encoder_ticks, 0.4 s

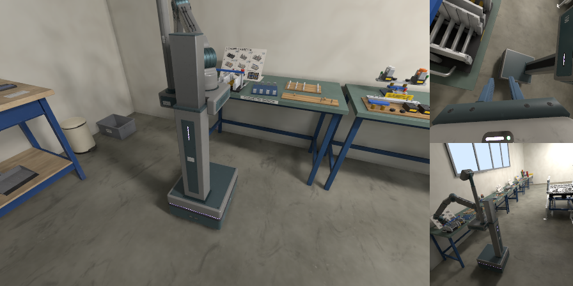R joints -53 43 -15 90 -6 74 113, 439 282 199, -15 -49 -86, -91 -27 31, 32. Torso joints 610. Base. Camera -1029 -459 569, 77 28 -57, 34 -94 0
1440,2535,1881,3073,1976,2893,3329,32,610,0,0,2048

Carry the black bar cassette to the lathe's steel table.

1445,2563,1826,3148,1640,2817,3228,32,610,0,0,2048
